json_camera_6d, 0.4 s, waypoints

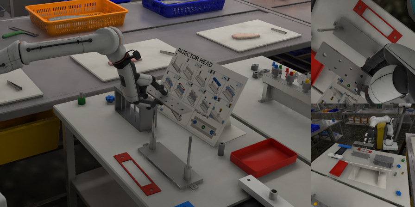R 25 -34 1614, 81 16 56, -29 95 15, 1, tips 22 60 174, 33 84 178, 9 81 177, -15 61 80, -31 60 72. Base. Camera 1811, 4 -89 -46
{"arm": {"position": [0.025, -0.034, 1.614], "rotation": [0.509, 0.282, -0.813, -0.285, 0.947, 0.150], "gripper": 0.001, "thumb": [0.022, 0.060, 0.174], "index": [0.033, 0.084, 0.178], "middle": [0.009, 0.081, 0.177], "ring": [-0.015, 0.061, 0.080], "little": [-0.031, 0.060, 0.072]}, "base": [0.000, 0.000, 0.000]}

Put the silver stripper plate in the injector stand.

{"arm": {"position": [0.037, -0.015, 1.589], "rotation": [0.510, 0.308, -0.804, -0.300, 0.939, 0.169], "gripper": 0.000, "thumb": [0.021, 0.072, 0.170], "index": [0.031, 0.069, 0.173], "middle": [0.009, 0.075, 0.174], "ring": [-0.015, 0.060, 0.080], "little": [-0.030, 0.059, 0.072]}, "base": [0.000, 0.000, 0.000]}
